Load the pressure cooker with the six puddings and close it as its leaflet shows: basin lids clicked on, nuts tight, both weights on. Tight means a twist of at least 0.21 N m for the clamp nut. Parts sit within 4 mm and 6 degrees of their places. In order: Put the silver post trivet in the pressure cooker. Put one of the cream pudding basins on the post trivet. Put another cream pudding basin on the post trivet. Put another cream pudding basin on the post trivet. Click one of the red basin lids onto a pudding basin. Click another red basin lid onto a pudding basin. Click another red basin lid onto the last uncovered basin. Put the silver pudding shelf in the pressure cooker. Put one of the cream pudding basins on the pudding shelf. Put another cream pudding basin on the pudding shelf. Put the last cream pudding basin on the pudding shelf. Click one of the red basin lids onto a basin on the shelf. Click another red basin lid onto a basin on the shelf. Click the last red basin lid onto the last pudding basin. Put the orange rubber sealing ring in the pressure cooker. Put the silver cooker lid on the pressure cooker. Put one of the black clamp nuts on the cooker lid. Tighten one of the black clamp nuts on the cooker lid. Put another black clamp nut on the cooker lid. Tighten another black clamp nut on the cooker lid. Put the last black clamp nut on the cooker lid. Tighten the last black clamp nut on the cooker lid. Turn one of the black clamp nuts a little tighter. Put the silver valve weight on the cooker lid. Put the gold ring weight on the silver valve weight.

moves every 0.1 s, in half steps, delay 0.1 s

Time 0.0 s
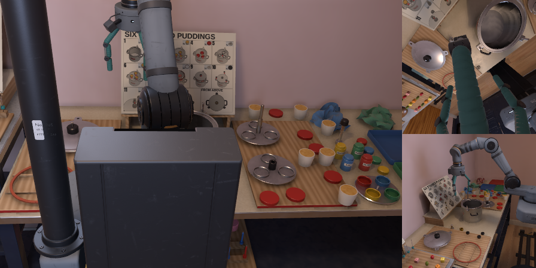C533 R460632546500600500600500508128e477550490

hold
B500498500
B500491500
B500482500
B500473500
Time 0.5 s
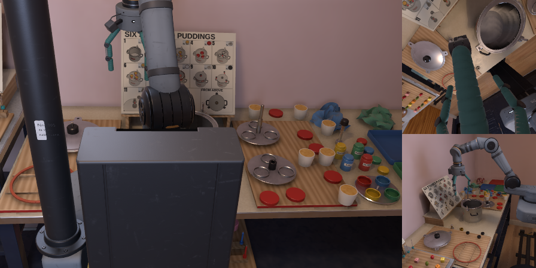C533 R461632546500600500600500508128e478550490

B500464500
B500457501
B500451501
B500445500
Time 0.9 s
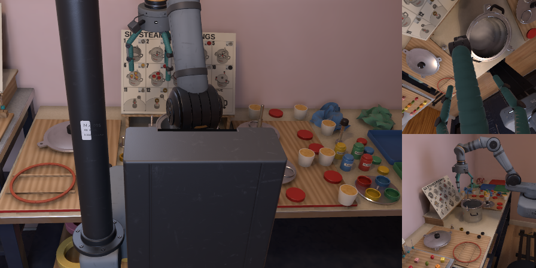C533 R478632547500600500600500508128e493550491

B500440500
B500436500
B500434501
B500432501
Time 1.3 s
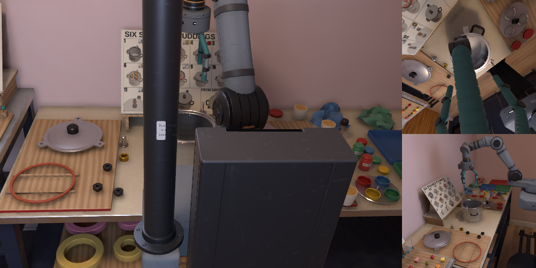C533 R506632550500600500600500508128e519550494

B500432500
B499433500
B499435501
B500438501
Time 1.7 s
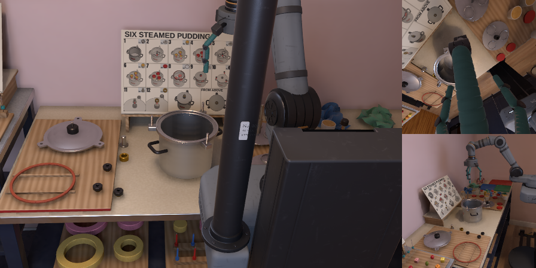C533 R536632552500600500600500508128e549550496

B500442500
B500448500
B500454500
B500461500
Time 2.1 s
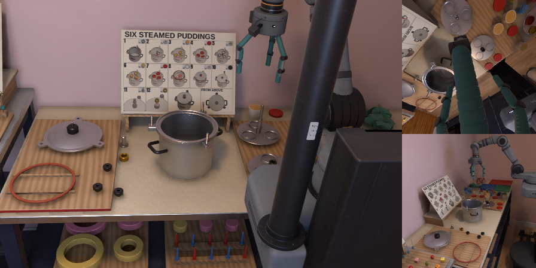C533 R560632554500600500600500509128e575550498

B500469501
B500478501
B500486500
hold
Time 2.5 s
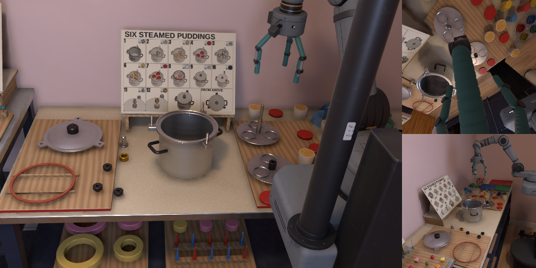C533 R573632555500600500600500509128e589550499

hold
hold
hold
hold
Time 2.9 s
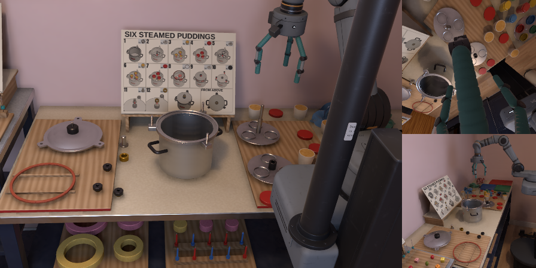C533 R572632555500600500600500509128e590550499

hold
hold
hold
R498512513500506500460
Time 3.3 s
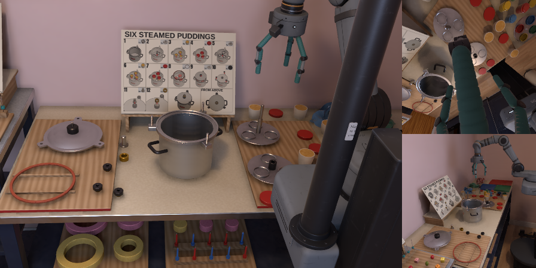C533 R573632555500600500600500509128e590550499

R498524528500514500460
R497538543500520500460
R496546554500524500460
R496552560502526501460
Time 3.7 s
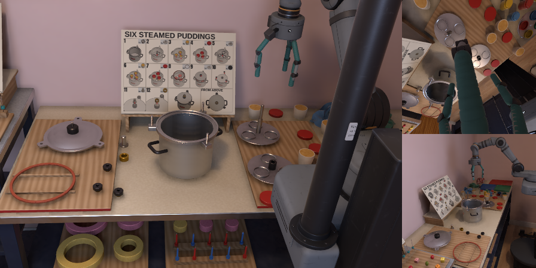C533 R573638562500600499600500497112e589554505

R493554561502528501460
R494554559502530501460
R493554556503530499460
R495552553504526500460
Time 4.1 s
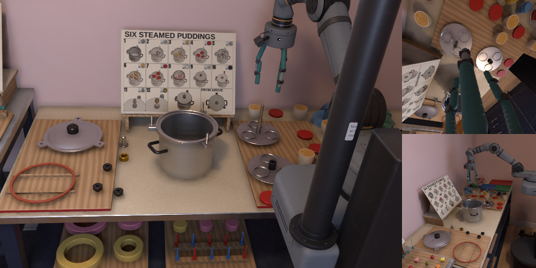C533 R572650575500600499597500475076e586566518

R495548547504524502500
R496542536502518501500
R497538525503510499500
R498532517503506499500
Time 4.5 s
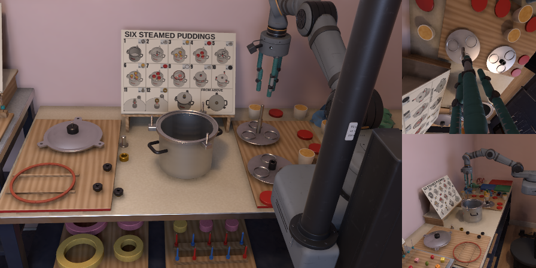C533 R571661584500600499591500460041e584579527

R499522511502504501500
R501510507502502501500
R501504503
hold
